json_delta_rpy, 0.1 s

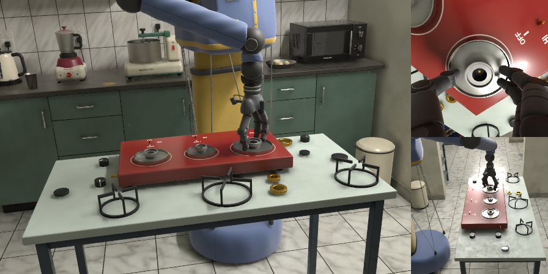R 698 -260 89, 0 0 -100, -52 85 0, 81, tips 0 -53 177, 15 51 178, -15 51 178. Base. Camera 1953 -950 632, -87 35 -34, 39 92 -5

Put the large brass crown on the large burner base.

{"arm": {"position": {"x": 0.0, "y": -0.4, "z": 6.3}, "grip": 0.54}}
